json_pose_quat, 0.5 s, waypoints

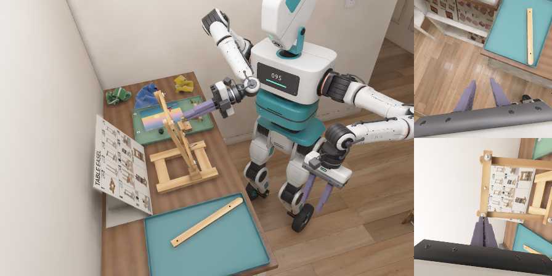R 562 -107 375, 85 -48 -22, -16 17 -97, 3. L 490 381 208, 26 -1 -97, -4 -100 0, 42. Base. Camera 1070 554 1042, -48 -54 -69, -69 72 -9
{"right": {"position": [0.562, -0.107, 0.375], "rotation": [0.333, -0.369, 0.689, -0.527], "gripper": 0.003}, "left": {"position": [0.490, 0.381, 0.208], "rotation": [0.002, 0.991, -0.021, 0.131], "gripper": 0.042}, "base": [0.000, 0.000, 0.000]}

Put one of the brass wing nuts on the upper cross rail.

{"right": {"position": [0.579, -0.115, 0.371], "rotation": [0.316, -0.395, 0.677, -0.536], "gripper": 0.004}}
